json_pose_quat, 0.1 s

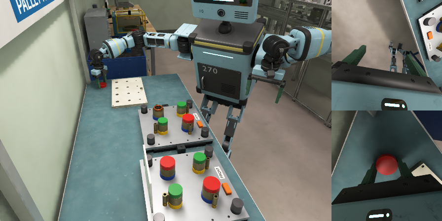R 358 -727 897, -1 0 -100, -99 -12 1, 56. L 373 294 1127, 0 0 -100, 0 -100 0, 110. Base. Camera 1273 402 1589, -70 -46 -55, -55 84 0
{"right": {"position": [0.358, -0.727, 0.897], "rotation": [0.001, 0.749, -0.663, -0.003], "gripper": 0.056}, "left": {"position": [0.373, 0.294, 1.127], "rotation": [0.000, -1.000, 0.000, 0.000], "gripper": 0.110}, "base": [0.000, 0.000, 0.000]}

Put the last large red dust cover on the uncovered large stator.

{"right": {"position": [0.359, -0.723, 0.917], "rotation": [0.001, 0.748, -0.664, -0.001], "gripper": 0.046}}
